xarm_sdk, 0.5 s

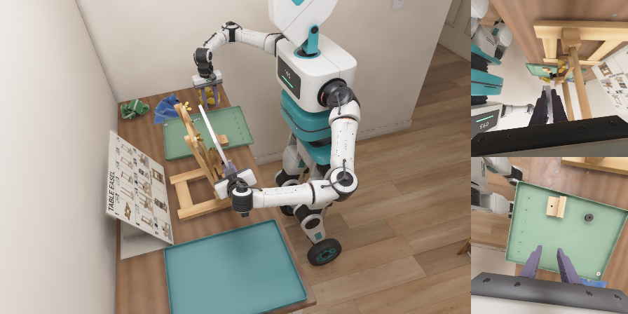R 416 -270 138, 0 0 -100, 100 -1 0, 39. L 478 217 199, -9 -92 -37, 98 -1 -22, 11. Base. Camera 649 1043 1042, -17 -70 -69, -95 31 -9
right.set_servo_cartesian([416.2, -269.9, 138.0, -179.9, -0.1, 89.2])
right.set_gripper_position(262)
left.set_servo_cartesian([477.9, 216.6, 198.6, -149.5, 64.6, 117.6])
left.set_gripper_position(76)
base.move(0.0, 0.0, 0.0)

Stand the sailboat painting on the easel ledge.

left.set_servo_cartesian([510.1, 209.0, 191.6, -150.3, 64.0, 116.4])
left.set_gripper_position(53)
base.move(-0.3, 0.0, 0.0)
